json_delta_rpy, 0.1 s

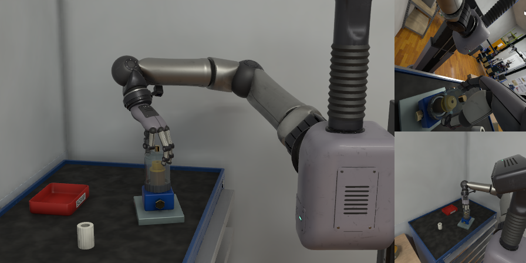R 402 -239 134, 0 -1 -100, -60 80 -1, 61, tips 13 3 105, 20 76 105, 5 77 106, -8 36 48. Base. Camera 331 1065 532, -1 -97 -25, -100 1 0

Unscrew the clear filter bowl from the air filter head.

{"arm": {"position": {"x": -0.2, "y": 0.2, "z": -0.3}, "rotation": {"roll": 0.2, "pitch": -0.5, "yaw": -11.9}, "grip": 0.82}}
